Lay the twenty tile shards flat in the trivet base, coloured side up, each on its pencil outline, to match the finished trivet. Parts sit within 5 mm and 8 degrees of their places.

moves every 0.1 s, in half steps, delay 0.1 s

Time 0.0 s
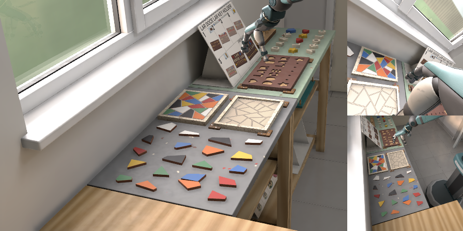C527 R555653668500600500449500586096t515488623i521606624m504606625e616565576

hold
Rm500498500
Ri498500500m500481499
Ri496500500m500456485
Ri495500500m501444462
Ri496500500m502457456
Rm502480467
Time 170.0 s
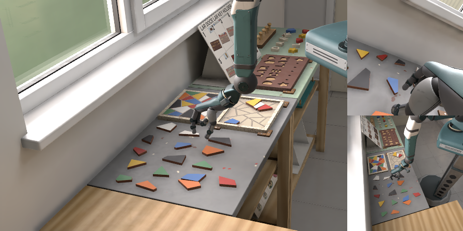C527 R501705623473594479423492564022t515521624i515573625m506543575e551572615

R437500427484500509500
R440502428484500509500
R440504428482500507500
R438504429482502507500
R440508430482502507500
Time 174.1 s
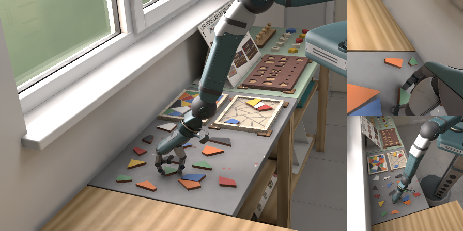C527 R478715585499600504400499495022t515521624i515573625m506543575e546584589

R508498506517476501500
R508498506515480503500
R508500506511486501500
R505500506506492500500
R501500504503496500500
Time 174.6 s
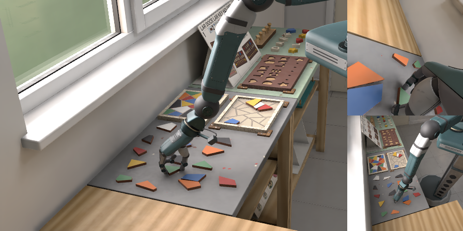C527 R480715587496598518403501476022t515521624i515573625m506543575e546583589

hold
hold
hold
R500494500
R500490500
R500486500
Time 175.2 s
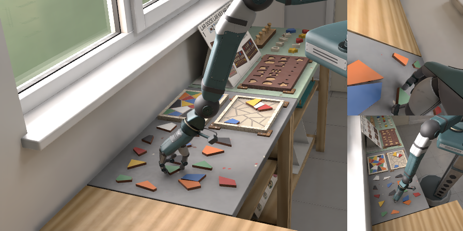C527 R480714588496598518403501476022t515521624i515573625m506543575e546582589

R501486502500502500500t500496500i500504500
R500490503496506498500
R500494506490514498500
R501496507486520499500
R502498509483524499500
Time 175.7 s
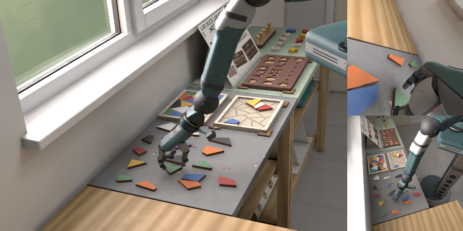C527 R480712588498599514402500483028t515517624i515577625m506543575e546579590

R502498511482528497500
R502498511480530499500
R502498511482530500500
R502500511480528501500
R502500511481528503500
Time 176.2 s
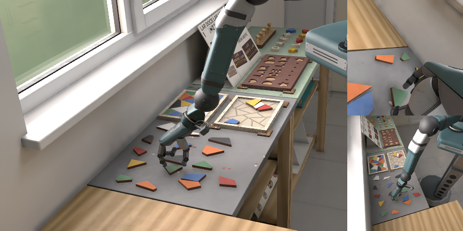C527 R480711590500600496400500509028t515517624i515577625m506543575e546579592

R505500512481528503500
R505500512480530504500
R503500513480530507500
R503502513481528509500
R505502512481526509500
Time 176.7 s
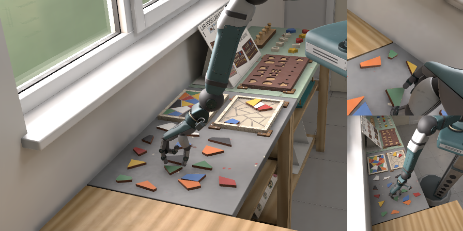C527 R481711593492597478407500536028t515517624i515577625m506543575e546579595

R505502512481526509500
R505504512481524509500
R505504509484520509500
R502502506488514508500
R501502504494508505500
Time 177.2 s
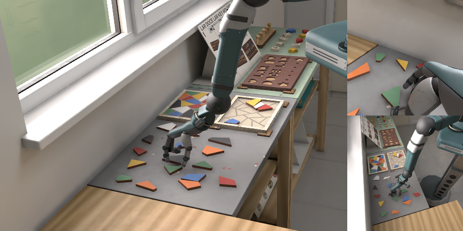C527 R481712595478591466417501555028t515517624i515577625m506543575e546581597

R501502502
hold
hold
R499502498
R499508498
R499510498
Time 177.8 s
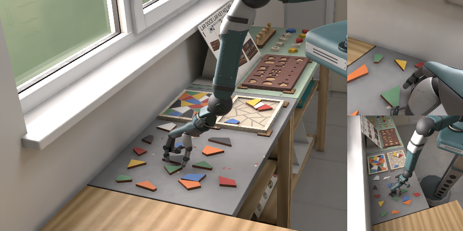C527 R481712595476590465418501557028t515517624i515577625m506543575e546582597

R500510500
R503508500
R500506500502498499500
R497502500503496497500
R496500498507492496500
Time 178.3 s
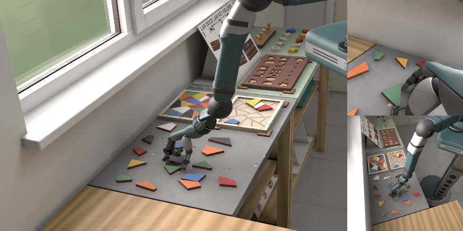C527 R481715595477591465418501557028t515517624i515577625m506543575e546585597

R493498498512486492500
R492498499515482493500
R492498499516480491500
R490498498516478491500
R489500496518476493500
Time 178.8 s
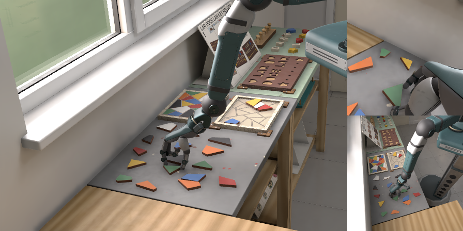C527 R479715595487595473411500545028t515517624i515577625m506543575e546584597

R489500496519476494500
R490500495517476496500
R490498495517476496500
R490498495517476496500
R489500494516476497500
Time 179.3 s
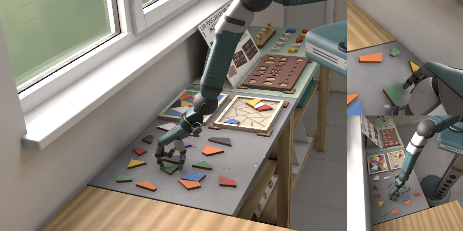C527 R477715594497599488403500524028t515517624i515577625m506543575e546584595

R492500494517476498500
R492500494517476498500
R491498492517476498500
R493500492516476500500
R493500492517476501500
